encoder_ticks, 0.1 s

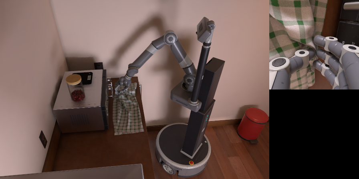R joints -13 28 26 113 -32 15 11, 563 383 961, 35 36 -86, 61 61 50, 0, tips 0 -10 175, 30 8 177, 0 14 179, -30 8 177. Torso joints 755. Camera -479 1373 2166, 50 -58 -64, -77 -64 -1
1895,2372,2343,3329,1681,2218,2170,0,0,-10,175,30,8,177,0,14,179,-30,8,177,755

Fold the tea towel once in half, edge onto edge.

1885,2361,2327,3340,1685,2175,2195,0,0,-7,174,30,8,177,0,8,177,-30,9,177,755
